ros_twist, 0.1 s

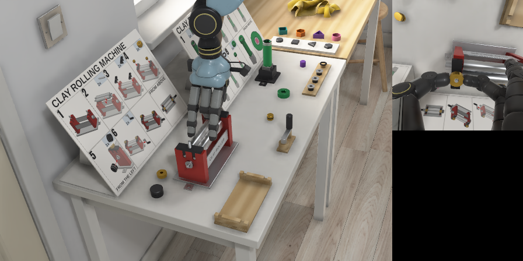R 746 -256 117, 0 0 -100, 36 93 0, 21, tips 0 -25 157, 30 100 175, 0 19 158, -30 99 175. Base. Camera 706 915 917, 7 -80 -59, -100 -1 -9

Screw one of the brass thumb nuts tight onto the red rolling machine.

twist: {linear: {x: 0.000, y: 0.000, z: 0.000}, angular: {x: 0.01, y: -0.01, z: -1.94}}
gripper: {position: 0.006}
thumb: {thumb_x: 0.000, thumb_y: 0.000, thumb_z: 0.000}
index: {index_x: 0.000, index_y: 0.000, index_z: 0.000}
middle: {middle_x: 0.000, middle_y: 0.000, middle_z: 0.000}
ring: {ring_x: 0.000, ring_y: 0.000, ring_z: 0.000}
cmd_vel: {linear: {x: 0.000, y: 0.000}, angular: {z: 0.00}}
